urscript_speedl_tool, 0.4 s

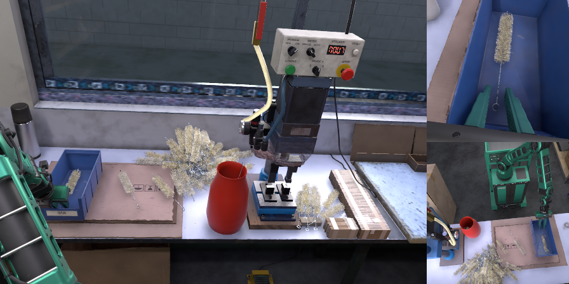R -503 887 930, -3 85 53, 100 0 6, 28. Camera 929, 4 52 85, 100 -8 0

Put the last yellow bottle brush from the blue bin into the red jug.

speedl(in_tool([0.000, 0.000, -0.001, -0.01, 0.00, 0.00]), a=5)
rq_move(255)
